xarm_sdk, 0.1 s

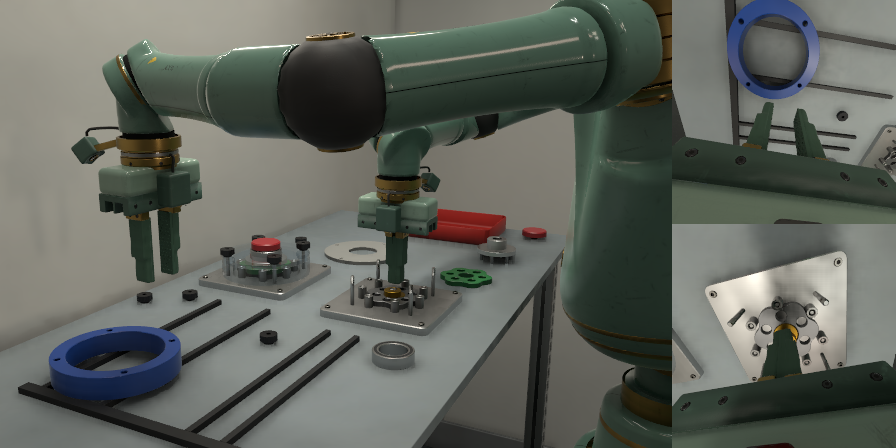R 392 40 870, 0 0 -100, -100 0 0, 0. L 543 396 958, 0 0 -100, -8 -100 0, 27. Base. Camera 5 981 1195, 45 -86 -24, -89 -46 0
right.set_servo_cartesian([392.1, 40.5, 869.9, -179.9, -0.1, -90.1])
right.set_gripper_position(0)
left.set_servo_cartesian([542.6, 396.2, 958.1, 180.0, 0.1, -4.8])
left.set_gripper_position(207)
base.move(0.0, 0.0, 0.0)

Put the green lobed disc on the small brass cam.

right.set_servo_cartesian([390.8, 37.5, 891.4, -179.9, -0.1, -90.2])
left.set_servo_cartesian([542.6, 396.1, 958.2, 180.0, 0.1, -4.8])
base.move(-0.1, 0.0, 0.0)
